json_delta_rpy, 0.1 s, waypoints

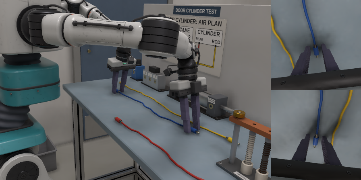R 452 -434 15, -2 -24 -97, 100 -6 -1, 34. L 481 53 15, 2 24 -97, -100 7 0, 33. Base. Camera -211 -951 404, 59 75 -30, 79 -62 3

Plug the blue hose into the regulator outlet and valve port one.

{"right": {"position": {"x": 0.1, "y": 0.8, "z": 1.1}, "rotation": {"roll": 0.4, "pitch": -0.4, "yaw": -0.6}, "grip": 0.00}, "left": {"position": {"x": 0.6, "y": -0.1, "z": 0.0}, "rotation": {"roll": 0.5, "pitch": -0.2, "yaw": 0.7}, "grip": 0.04}, "base": {"forward": -0.3, "left": 0.0, "turn_left": 0.0}}
